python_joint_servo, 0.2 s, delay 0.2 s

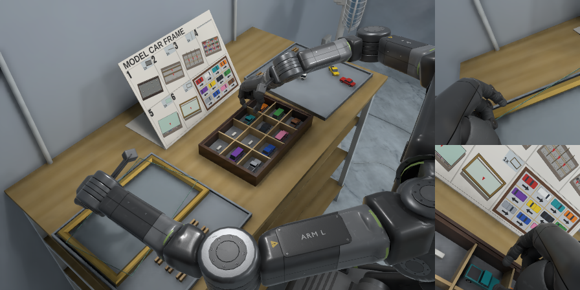R joints 73 42 -78 104 39 -78 71, 552 -176 68, 3 0 -100, 99 -14 3, 15, tips 15 26 124, 16 67 125, 6 44 64, -10 43 57, -22 42 51. L joints 84 46 -84 52 102 -48 2, 671 353 96, -2 -31 -95, -100 5 0, 55, tips 15 1 124, 15 -94 125, 6 -44 74, -10 -40 66, -22 -39 60. Torso joints 266. Base. Camera 129 701 868, 38 -60 -71, -85 -52 -1
right.servo_j([1.273, 0.733, -1.357, 1.807, 0.674, -1.354, 1.240])
right.gripper.move(0.015)
right.move_thumb(0.015, 0.026, 0.124)
right.move_index(0.016, 0.067, 0.125)
right.move_middle(0.006, 0.044, 0.064)
right.move_ring(-0.010, 0.043, 0.057)
right.move_little(-0.022, 0.042, 0.051)
left.servo_j([1.463, 0.803, -1.460, 0.913, 1.783, -0.831, 0.032])
left.gripper.move(0.055)
left.move_thumb(0.015, 0.001, 0.124)
left.move_index(0.015, -0.094, 0.125)
left.move_middle(0.006, -0.044, 0.074)
left.move_ring(-0.010, -0.040, 0.066)
left.move_little(-0.022, -0.039, 0.060)
torso.move(0.266)
base.move(0.000, 0.000, 0.000)

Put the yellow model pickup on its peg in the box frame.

right.servo_j([1.253, 1.017, -1.303, 1.815, 0.885, -1.080, 0.848])
right.gripper.move(0.014)
right.move_index(0.015, 0.067, 0.125)
right.move_middle(0.006, 0.044, 0.070)
right.move_ring(-0.010, 0.041, 0.064)
right.move_little(-0.021, 0.040, 0.057)
left.servo_j([1.461, 0.803, -1.460, 0.911, 1.784, -0.830, 0.031])
left.move_thumb(0.015, 0.001, 0.125)
left.move_index(0.015, -0.095, 0.126)
left.move_middle(0.006, -0.043, 0.073)
left.move_little(-0.021, -0.039, 0.060)
